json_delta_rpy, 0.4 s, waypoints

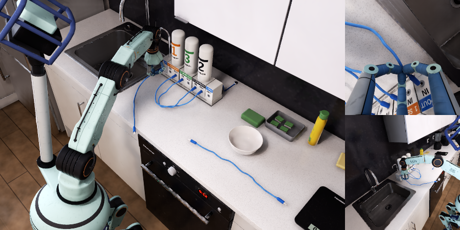R 551 332 965, 7 2 -100, 92 38 7, 2, tips 0 -10 134, 10 3 134, -7 2 133. Base. Camera -201 -886 2080, 41 58 -71, 81 -58 0

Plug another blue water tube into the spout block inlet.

{"arm": {"position": {"x": 1.2, "y": 1.6, "z": -4.0}, "rotation": {"roll": 5.1, "pitch": 3.2, "yaw": -0.3}, "grip": 0.00, "thumb": {"thumb_x": 0.0, "thumb_y": 11.2, "thumb_z": -9.4}, "index": {"index_x": -16.9, "index_y": -7.2, "index_z": -13.0}, "middle": {"middle_x": 13.9, "middle_y": -6.8, "middle_z": -12.5}}, "base": {"forward": -0.2, "left": 0.0, "turn_left": 0.0}}
